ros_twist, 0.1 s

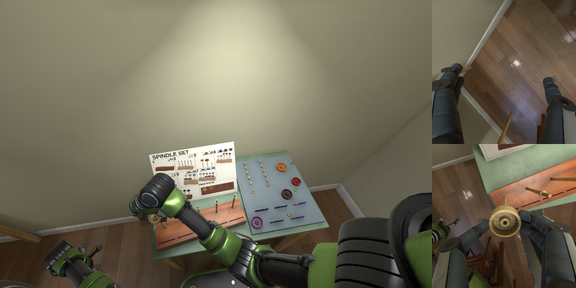R 367 189 1038, 0 0 -100, -13 -99 0, 43, tips 0 -30 145, 12 30 146, -12 30 146. L 322 558 740, 30 29 -91, -71 -57 -42, 126, tips 0 75 145, 12 -74 147, -12 -74 147. Base. Head -9 49. Camera 110 -9 1716, 65 -10 -75, -15 -99 0

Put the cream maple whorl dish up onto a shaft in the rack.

right_twist: {linear: {x: 0.001, y: 0.005, z: -0.019}, angular: {x: 0.00, y: 0.00, z: 0.00}}
right_gripper: {position: 0.028}
right_thumb: {thumb_x: 0.000, thumb_y: 0.000, thumb_z: 0.000}
right_index: {index_x: 0.000, index_y: 0.000, index_z: 0.000}
right_middle: {middle_x: 0.000, middle_y: 0.000, middle_z: 0.000}
left_twist: {linear: {x: 0.000, y: 0.000, z: 0.000}, angular: {x: 0.00, y: 0.00, z: 0.00}}
left_gripper: {position: 0.126}
left_thumb: {thumb_x: 0.000, thumb_y: 0.000, thumb_z: 0.000}
left_index: {index_x: 0.000, index_y: 0.000, index_z: 0.000}
left_middle: {middle_x: 0.000, middle_y: 0.000, middle_z: 0.000}
cmd_vel: {linear: {x: 0.000, y: 0.000}, angular: {z: 0.00}}
head: {pan: 0.00, tilt: 0.00}
